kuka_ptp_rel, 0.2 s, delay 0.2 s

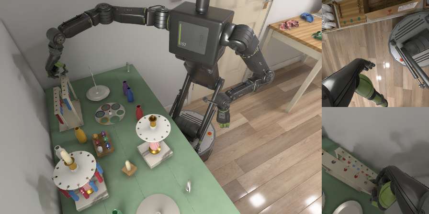R joints 101 60 -110 56 88 -66 33, 553 -551 978, -21 13 -97, 80 -55 -25, 11, tips 17 29 106, 18 65 108, 6 44 74, -10 40 66, -21 39 59. L joints -32 31 -14 126 15 -102 33, 85 267 698, -78 7 -62, -62 -20 76, 96, tips 15 12 123, 21 -106 124, 4 -106 125, -13 -107 122, -28 -104 102. Torso joints 430. Base. Camera 963 381 1630, -57 -38 -73, -55 84 -1

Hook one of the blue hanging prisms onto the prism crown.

R: PTP_REL {A1 -0.05, A2 0.05, A3 0.02, A4 -0.08, A5 0.03, A6 0.05, A7 -0.12}
R: GRIP(4.0)
R: SET_thumb({thumb_x 0.9, thumb_y 5.7, thumb_z 0.4})
R: SET_index({index_x 1.0, index_y -5.0, index_z 0.0})
